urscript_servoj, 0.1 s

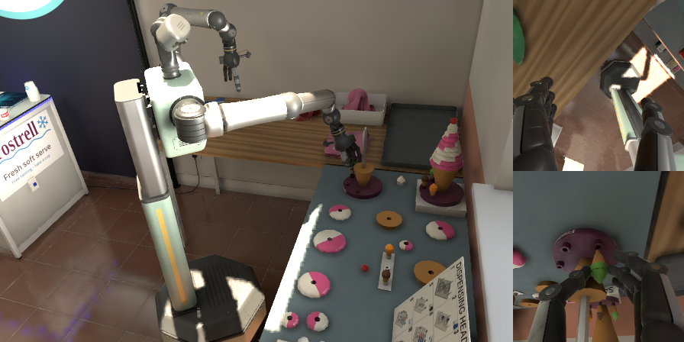R joints 88 0 -116 44 -71 -8 94, 721 -134 871, 28 -29 -91, 73 69 1, 22, tips 0 -19 146, 23 28 147, 0 20 147, -23 28 147. L joints 168 60 -139 136 -84 39 -117, 347 321 1158, 0 0 -100, 0 -100 0, 126, tips 0 76 145, 23 -74 147, 0 -74 147, -23 -74 147. Torso joints 757. Base. Camera -37 -1520 1902, 19 81 -55, 95 -29 -10
servoj([1.5310, -0.0027, -2.0165, 0.7706, -1.2454, -0.1380, 1.6486]) # right
rq_move(212) # right
set_thumb([0.000, -0.019, 0.146]) # right
set_index([0.023, 0.028, 0.147]) # right
set_middle([0.000, 0.020, 0.147]) # right
set_ring([-0.023, 0.028, 0.147]) # right
servoj([2.9342, 1.0410, -2.4259, 2.3776, -1.4656, 0.6823, -2.0502]) # left
rq_move(0) # left
set_thumb([0.000, 0.076, 0.145]) # left
set_index([0.023, -0.074, 0.147]) # left
set_middle([0.000, -0.074, 0.147]) # left
set_ring([-0.023, -0.074, 0.147]) # left
set_torso([0.757])
set_base([0.000, 0.000, 0.0000])

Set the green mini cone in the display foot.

servoj([1.5303, 0.0024, -2.0112, 0.7889, -1.2464, -0.1511, 1.6704]) # right
rq_move(241) # right
set_thumb([0.000, -0.012, 0.143]) # right
set_middle([0.000, 0.007, 0.143]) # right
set_base([0.000, 0.000, 0.0003])
